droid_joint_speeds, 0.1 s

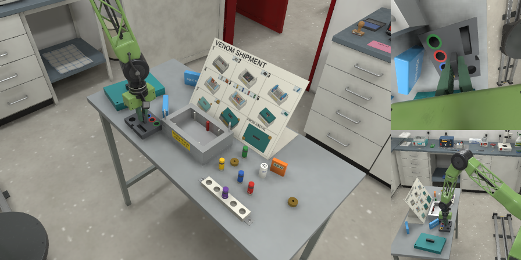R joints -1 55 112 -1 13 -110, 801 14 38, 0 -1 -100, -93 -38 0, 11. Torso joints 816. Base. Camera 721 -900 818, 22 70 -68, 95 -31 -1

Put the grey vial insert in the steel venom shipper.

[0.00, -0.19, 0.03, 0.02, 0.17, -0.02, 1.00, 0.001, 0.000, 0.000, 0.00]
